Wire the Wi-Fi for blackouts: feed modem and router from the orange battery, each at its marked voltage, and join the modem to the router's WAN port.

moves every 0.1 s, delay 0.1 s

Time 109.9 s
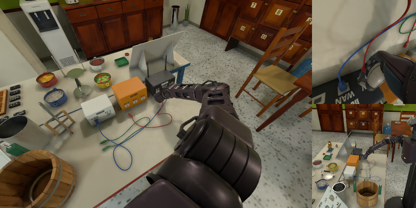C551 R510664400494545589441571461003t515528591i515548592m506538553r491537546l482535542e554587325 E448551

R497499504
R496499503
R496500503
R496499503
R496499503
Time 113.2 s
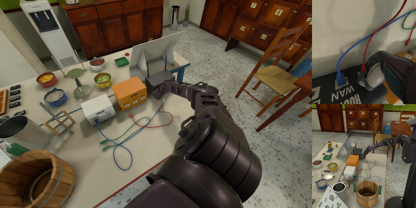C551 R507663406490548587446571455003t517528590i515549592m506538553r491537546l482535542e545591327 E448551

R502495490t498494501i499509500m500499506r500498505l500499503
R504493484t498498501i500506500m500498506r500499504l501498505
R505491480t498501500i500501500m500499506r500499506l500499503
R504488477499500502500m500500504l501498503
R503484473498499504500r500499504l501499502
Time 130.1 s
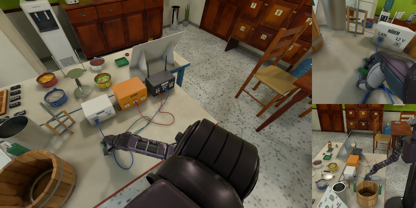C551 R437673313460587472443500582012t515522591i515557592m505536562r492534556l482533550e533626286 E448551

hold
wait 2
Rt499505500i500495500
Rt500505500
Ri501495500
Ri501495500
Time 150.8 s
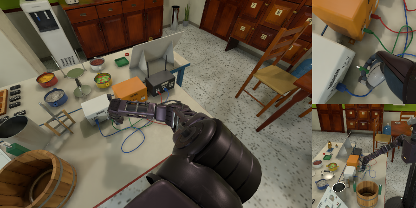C551 R439660350423564500559571539000t515532589i515551591m505538553r491535547l482535543e522606319 E448551

R495506506500498500500
R497501504500499500500
R497500504
R497499504
R496499505
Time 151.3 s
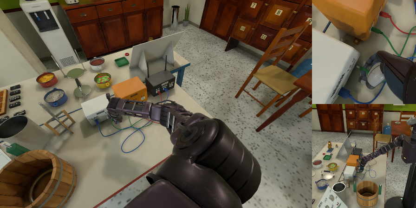C551 R436664353423564497558571541000t515532589i515551591m505538553r491535547l482535543e517606319 E448551

R497499504
R497500503
R498500502
R497499502
R497499502
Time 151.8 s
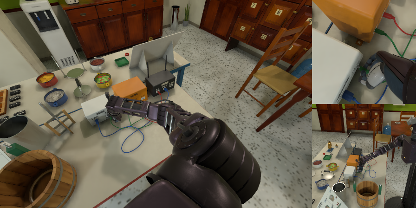C551 R435664355423564497558571540000t515532589i515551591m505538553r491535547l482535543e515606319 E448551

R497499502
hold
hold
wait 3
R498498502499501500500
R497498503499502499500
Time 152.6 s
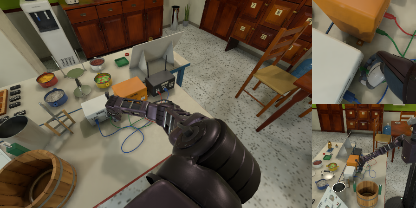C551 R434664356424564497558571540000t514533589i515551591m505538553r491535547l482535543e514605319 E448551

R496498504498502499500
R496498505498502499500
R495498505
R495498506
R495498506
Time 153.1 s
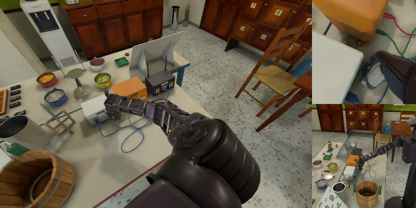C551 R434664358425566497560571536000t513533589i515551591m505538553r491535547l482535543e511605320 E448551

R495498505
R495499505
R495499504501500500500
hold
hold
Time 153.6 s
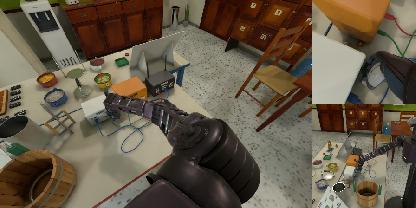C551 R433664359425566498561571536000t512533589i515551591m505538553r491535547l482535543e509604320 E448551

Rt506516490i504483490r500501500
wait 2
R497499502t503508496i502491496
R498499500t499500500i500499500r500499500e502497503
R498499500t500498500i500502500
R498499500t499496500i499504500
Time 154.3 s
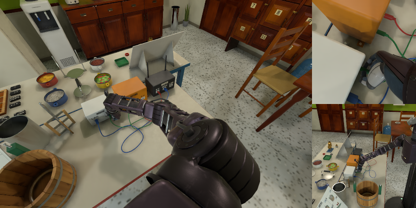C551 R433664358425566498561571536000t513532589i515551591m505538553r491536547l482535543e510604320 E448551

R501497499t500488501i499510500m500499502r500500501l500500501
R506494497t500485502i498512500m500499506r500499503l500499503
R511491497t501488502i499509500m500499507
R514489498t501494500i500502500m500499506r500499505l501499504
R516485498m500500504l501499503
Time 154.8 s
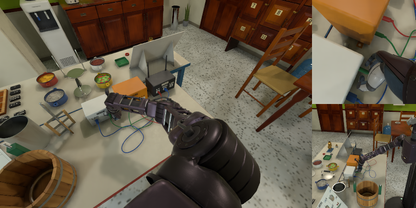C551 R436662358425566498561571537020t512518591i513564591m505536557r491534550l482534546e514604321 E448551

R519482497500499499500m500500503r500500504l501499503
R527480497500497499500r500500502
R535479498501496499500r500500502
R540478497501496499500l500500501
R542476493501497500500
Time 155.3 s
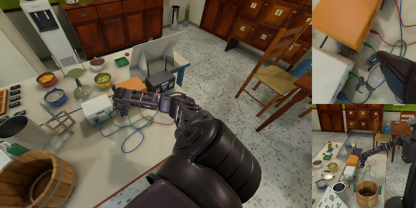C551 R448653357425567496560570539021t513516590i514563591m505536562r492534555l482533549e529600324 E448551

R542475489501498502500e549472506
R539473487501500503500
R524470485499503502500
R506469484497505500500
R494472487e498489507
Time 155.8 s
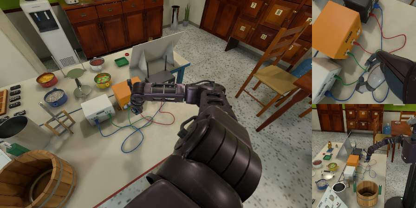C551 R467639352424565497558570540021t513516590i514563591m505536562r492534555l482533550e550587327 E448551

R490477491498502499500e493490508
R493487495e494493506
R497495497
hold
hold
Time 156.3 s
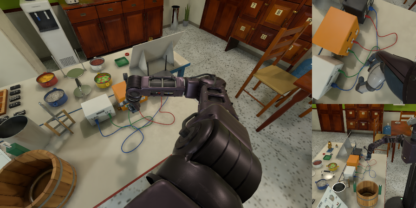C551 R465630348425566498561571536021t513516590i514563591m505536562r492534555l482533550e549583330 E448551

hold
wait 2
R498500500
hold
R499500499
hold
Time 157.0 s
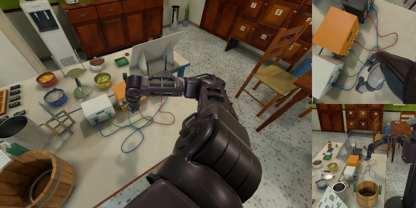C551 R464630348424566498561571536021t513516590i514563591m505536562r492534555l482533550e549583330 E448551

hold
hold
hold
hold
hold
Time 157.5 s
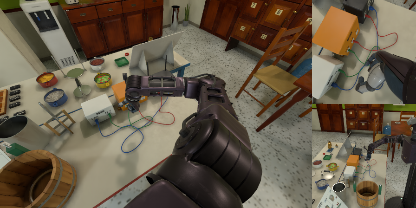C551 R464630348424566498561571536021t513516590i514563591m505536562r492534555l482533550e549583330 E448551

hold
hold
hold
hold
hold
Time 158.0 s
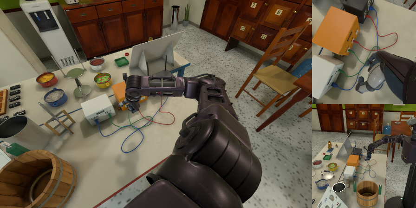C551 R464630348424566498561571536021t513516590i514563591m505536562r492534555l482533550e549583330 E448551

done
